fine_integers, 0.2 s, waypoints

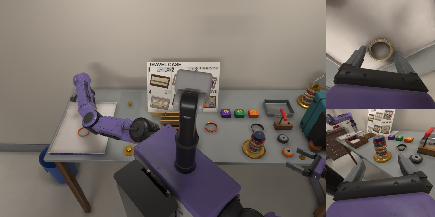R 583 -179 877, -8 97 -21, 100 8 0, 94. L 69 826 791, 0 0 -100, -5 100 0, 83. Base. Camera -271 -296 1858, 44 55 -71, 76 -65 -2
58333,-17866,87679,-12937,-14047,-10478,9400,6905,82581,79052,-768,31406,55,8281,0,0,0

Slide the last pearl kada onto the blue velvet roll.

58376,-17854,87719,-12900,-14135,-10423,9400,6771,82580,78132,-757,31405,61,8281,76,-6,6
